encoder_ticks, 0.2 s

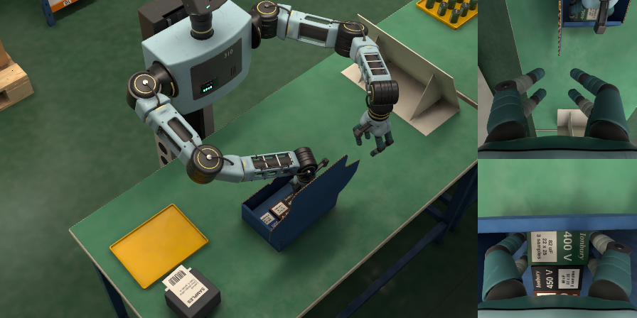R joints 69 4 -94 68 77 -67 65, 470 81 823, 0 20 -98, 100 1 0, 76, tips 18 -46 131, 19 47 132, -19 47 131, -19 -45 131. L joints 87 36 -73 74 -96 104 -142, 564 217 1062, 0 0 -100, -100 0 0, 36, tips 19 26 131, 19 -26 131, -19 -26 131, -19 26 131. Torso joints 727. Base. Camera 1189 -815 2500, -47 39 -80, 65 76 -1
2835,2089,975,2821,2926,1291,2790,76,18,-46,131,19,47,132,-19,47,131,-19,-45,131,3041,2454,1219,2893,951,3233,428,36,19,26,131,19,-26,131,-19,-26,131,-19,26,131,727,0,0,2048

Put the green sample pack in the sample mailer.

2832,2092,976,2823,2926,1296,2788,61,18,-27,130,19,14,128,-19,14,127,-19,-12,126,3041,2454,1219,2893,951,3233,428,36,19,27,131,19,-26,131,-19,-26,132,-19,26,131,727,0,0,2048
